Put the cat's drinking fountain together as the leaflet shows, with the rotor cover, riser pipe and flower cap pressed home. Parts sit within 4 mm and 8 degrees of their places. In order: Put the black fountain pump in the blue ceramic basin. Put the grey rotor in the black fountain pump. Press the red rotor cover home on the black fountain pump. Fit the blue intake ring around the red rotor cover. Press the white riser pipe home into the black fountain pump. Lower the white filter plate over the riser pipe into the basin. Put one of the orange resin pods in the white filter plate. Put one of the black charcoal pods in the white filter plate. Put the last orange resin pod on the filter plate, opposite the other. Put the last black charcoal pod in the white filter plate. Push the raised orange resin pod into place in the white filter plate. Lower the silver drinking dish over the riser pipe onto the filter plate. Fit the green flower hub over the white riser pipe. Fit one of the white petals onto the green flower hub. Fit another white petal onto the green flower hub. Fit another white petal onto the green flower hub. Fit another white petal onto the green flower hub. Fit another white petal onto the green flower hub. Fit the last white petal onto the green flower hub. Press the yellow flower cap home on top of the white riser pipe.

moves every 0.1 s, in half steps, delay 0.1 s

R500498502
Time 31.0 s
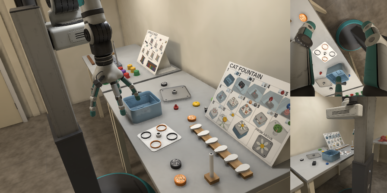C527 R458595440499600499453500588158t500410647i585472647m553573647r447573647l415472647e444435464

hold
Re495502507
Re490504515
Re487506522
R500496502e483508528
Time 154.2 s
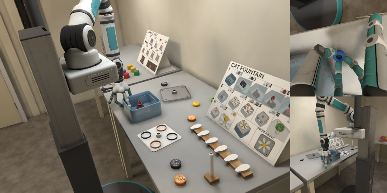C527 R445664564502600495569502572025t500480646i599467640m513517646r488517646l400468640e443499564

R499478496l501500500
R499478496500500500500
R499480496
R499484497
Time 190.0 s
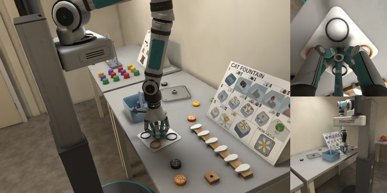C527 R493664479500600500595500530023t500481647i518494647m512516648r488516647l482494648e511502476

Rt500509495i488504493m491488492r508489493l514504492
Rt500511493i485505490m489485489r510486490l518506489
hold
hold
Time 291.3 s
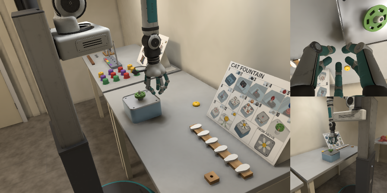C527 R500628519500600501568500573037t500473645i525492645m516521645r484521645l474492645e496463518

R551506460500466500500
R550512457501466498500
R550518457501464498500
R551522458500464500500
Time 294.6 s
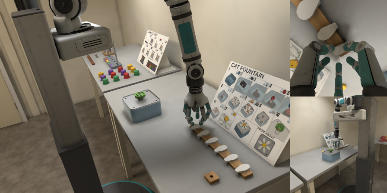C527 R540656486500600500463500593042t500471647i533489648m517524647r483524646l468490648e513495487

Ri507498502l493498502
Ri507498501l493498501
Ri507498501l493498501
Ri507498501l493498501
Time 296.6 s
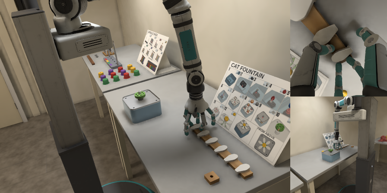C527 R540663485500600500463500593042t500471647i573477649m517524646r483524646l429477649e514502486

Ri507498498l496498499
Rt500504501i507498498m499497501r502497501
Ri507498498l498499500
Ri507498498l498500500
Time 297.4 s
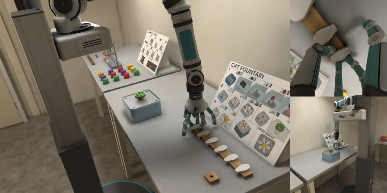C527 R540663485500600500463500593034t500474648i589471644m515520648r486519647l421474648e514502486

Ri507498497m498498499l497499500
Ri506498496m497497498
Ri506498496m496497498l497499499
Ri506498496m499499499l496499499
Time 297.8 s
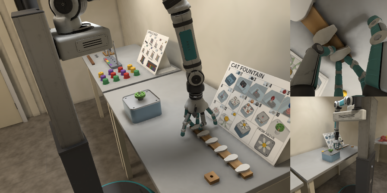C527 R540663485500600500463500593031t500475647i596469640m513518646r487519647l418473648e514502486

Ri506498496
Ri506498496m501500500
Ri506498496m502500501
Ri506498496m502501501
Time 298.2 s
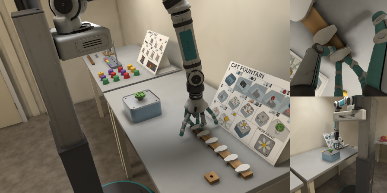C527 R540663485500600500463500593031t500475647i603467636m513518646r487519647l414472647e514502486

R500500500i506498495
R500498500i505498495m499500500
hold
R498496499i502499498
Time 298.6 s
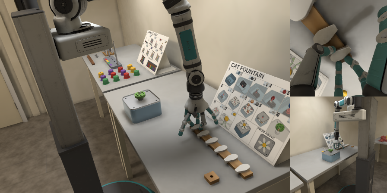C527 R540663485500600500463500593031t500475648i609465631m514519647r487519647l414472647e514502486

Rt500501500i502499499
R498492499
R498490499i502499499
R498486499
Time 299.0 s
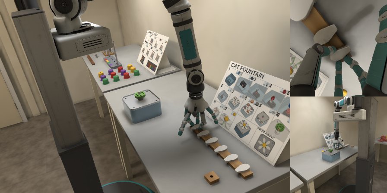C527 R540662485500600500463500593031t500476648i611464630m513518647r487519647l414472647e514501486

R497482501
R497480501i500500499
R498478499i501500499
R501480498i500501500
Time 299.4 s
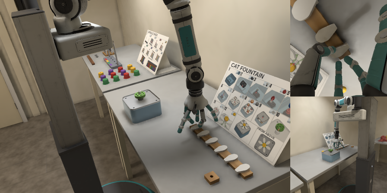C527 R540658485500600500463500593030t500476648i612463629m513518647r487519647l414472647e513497486

R498490499
Ri499500501
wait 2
Rt500496499m502502500r498502500
hold
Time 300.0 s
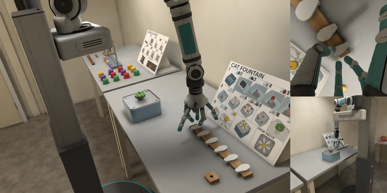C527 R540657485500600500463500593030t500476648i612464629m513518647r487519647l414472647e513496486

Rt500496499m502502500
Rt500496500m502502500r498503500
Rm502503500
Rr498503500
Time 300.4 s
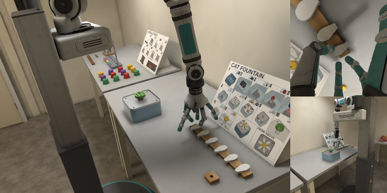C527 R540657485500600500463500593038t500471646i612464629m515520647r485521646l414472647e513496486

Rm502503500r498503500
hold
Rm501502500
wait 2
R498502499500496500500
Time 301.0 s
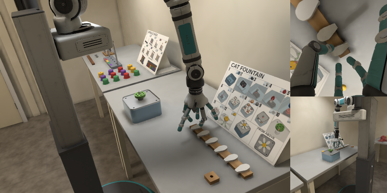C527 R540657485500600500463500593045t500469647i612464629m518524647r482525646l414472647e513496486

R498508499500494500500
R501514498500492500500
R499516497500492500500
R498516499500492500500
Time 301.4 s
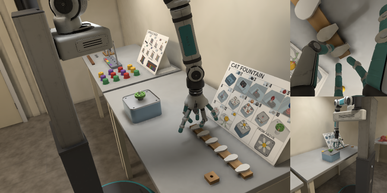C527 R540659485500600500459500591045t500469647i612464629m518525647r482525646l414472647e514498486

R500516500
R498514499
R498508499
R498504499
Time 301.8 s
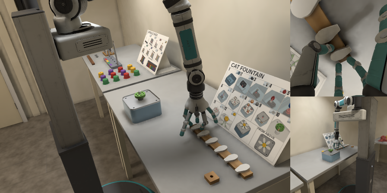C527 R540662485500600500456500590045t500469647i612464629m518525647r482525646l414472647e514501486

hold
hold
Rt500504501m498497500r502498500
hold
Rt500504501
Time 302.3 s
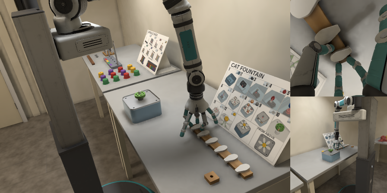C527 R541663485500600500456500590041t500471648i612464629m517523647r483524646l414472647e514502486

Rt500505501r502497501
Rt500505501
Rt500505500
Rt500505500r502497501
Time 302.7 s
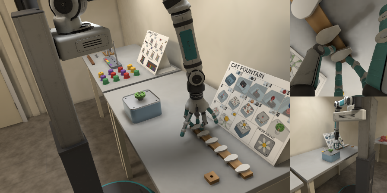C527 R541663485500600500456500590035t500476649i612464629m516522647r485521647l414472647e514501486

Rt500505500
Rt500505500r502497500
Rt500505500r503496499
Rt500505500r503495498
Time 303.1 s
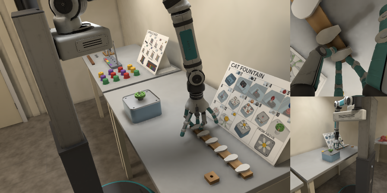C527 R541662485500600500456500590032t500479649i612464629m516522647r486519648l414472647e514501486

Rt500506499
Rt500507498r503495498
hold
Rt500506498
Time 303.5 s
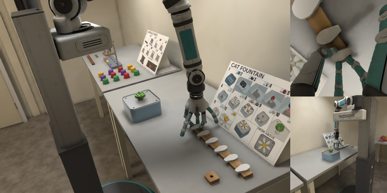C527 R541662485500600499456501590030t500481650i612464629m516522647r487519649l414472647e514501486

R495504503t500504499
R495502503m499499501
R495500503m499498500r502494497
R496496501t500505498
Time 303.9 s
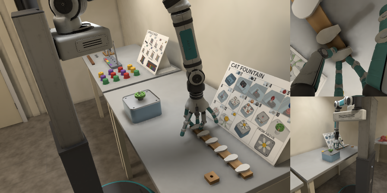C527 R541662485500600499456501590031t500480651i612464629m516522648r487519649l414472647e514501486

R496492499
R498486499m499499500r502495498
R498482499m499498500
R498480499
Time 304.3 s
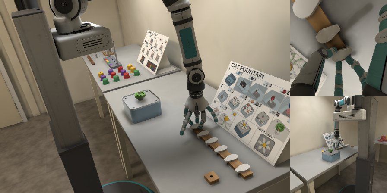C527 R540660485500600500456500590030t500481651i612464629m515522648r487519648l414472647e514499486

R497478501
R498480499
R498490499
hold
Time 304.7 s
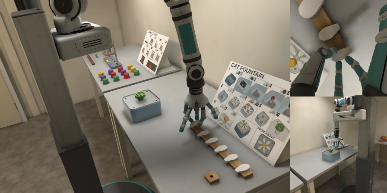C527 R540657485500600500456500590030t500481651i612464629m515521648r487519648l414472647e513496486

hold
R497494501
R492470506500510500500
R484442510500520500500
R474426517500534500500
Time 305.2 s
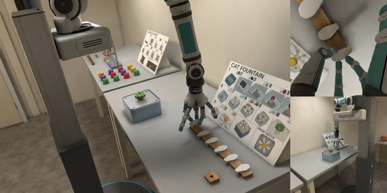C527 R539652486500600500461500592030t500481651i612464630m515521648r487519648l414472647e512489487

R463424524500544500500
R457442528500548500500
R457464530500548500500
R459476529500548500500
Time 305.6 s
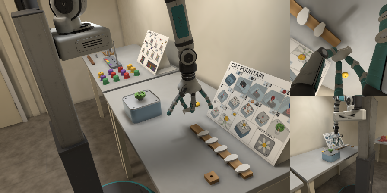C527 R532639491500600500493500600030t500481651i612464630m515521648r487519648l414472647e508476492

R459476529502548501500
R457476528502548501500
R455476528499548502500
R455476528499548502500
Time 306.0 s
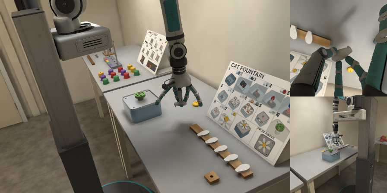C527 R523634498500600500529500596030t500481651i612464630m515521648r487519648l414472647e505470497

R457476530500548500500
R457476528500548500500
R457478528500548500500
R460480527500548500500
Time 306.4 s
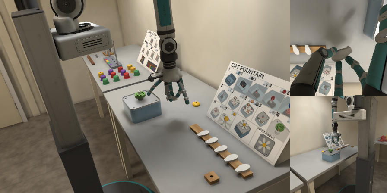C527 R513629504500600500562500579030t500481651i612464630m515521648r487519648l414472647e501464503

R462486526500548500500
R464490526500548500500
R466492527500548500500
R467494525502548501500
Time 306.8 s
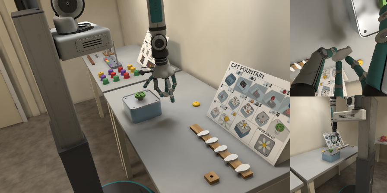C527 R505626510500600499586500551030t500481651i612464630m515521648r487519648l414472647e498462510

R467494523502548501500
R467494523502548501500
R467494523503548499500
R465494524502548501500
